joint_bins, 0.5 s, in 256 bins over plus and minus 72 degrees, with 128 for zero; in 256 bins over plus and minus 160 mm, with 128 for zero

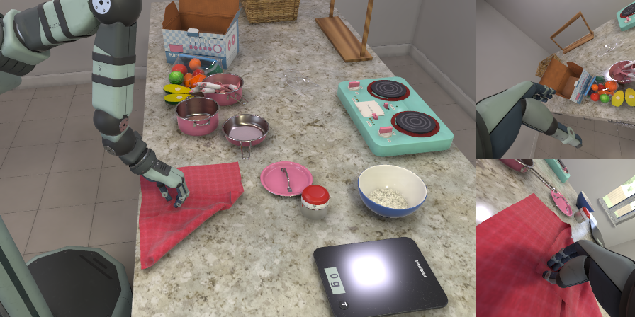R joints 140 54 -66 130 -35 44 -27, 183 -534 13, 0 1 -100, 51 -86 -1, 10, tips 13 27 105, 18 49 106, 3 51 105, -11 50 103. L joints 157 -12 62 70 67 -39 -8, 473 -75 445, 0 0 -100, -100 0 0, 81, tips 13 10 103, 18 -89 104, 3 -89 105, -11 -90 102. Torso joints 837. Camera -316 -1137 741, 61 49 -63, 61 -79 -3

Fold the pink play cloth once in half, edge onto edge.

128 127 129 126 131 126 131 0 128 134 128 128 121 127 128 122 128 128 121 128 128 128 128 128 128 128 128 255 128 128 128 128 128 128 128 128 128 128 128 128 128
